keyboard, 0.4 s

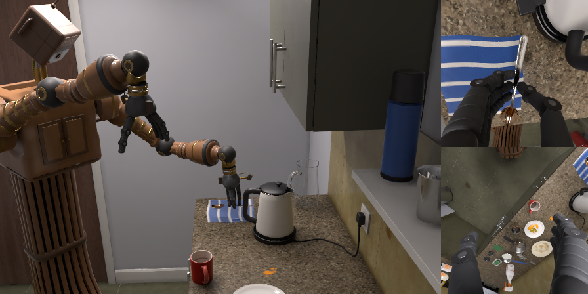R -247 431 1234, 0 100 0, 70 0 72, 126, tips 0 -75 145, 23 74 147, 0 74 147, -23 74 147. L 36 906 1719, 11 99 -8, -9 -7 -99, 5, tips 0 13 145, 23 -8 147, 0 -9 147, -23 -8 147. Camera 986, -1 35 94, 100 3 0

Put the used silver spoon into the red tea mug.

R> d1 s1 L> a43 r32 s22 k6 e7 l9 x5
